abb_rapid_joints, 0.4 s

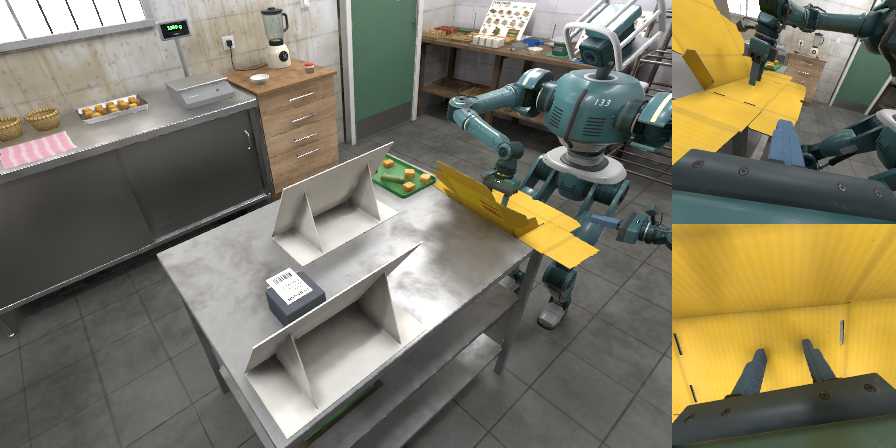R joints 88 22 -96 96 -101 81 -105, 474 -43 836, 15 0 -99, 2 -100 0, 50. L joints 72 84 -110 108 -1 56 -128, 340 228 864, 11 -98 -14, -99 -10 -2, 0. Torso joints 317. Base. Camera 1557 526 1634, -46 -65 -60, -79 61 -6
T_ROB_R: MoveAbsJ [87.7,21.8,-96.1,96.2,-101.4,80.8,-105.3], vmax, fine, tool0;
T_ROB_R: g_MoveTo 50.0;
T_ROB_L: MoveAbsJ [72.5,83.8,-110.3,108.1,-0.8,56.2,-127.9], vmax, fine, tool0;
T_ROB_L: g_MoveTo 0.0;
Set_torso [316.6];
Set_base [0.0,0.0,0.0];

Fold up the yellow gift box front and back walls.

T_ROB_R: MoveAbsJ [87.3,21.8,-96.5,96.1,-101.7,80.7,-105.3], vmax, fine, tool0;
T_ROB_R: g_MoveTo 50.1;
T_ROB_L: MoveAbsJ [64.1,73.3,-117.1,100.5,12.8,62.4,-147.5], vmax, fine, tool0;
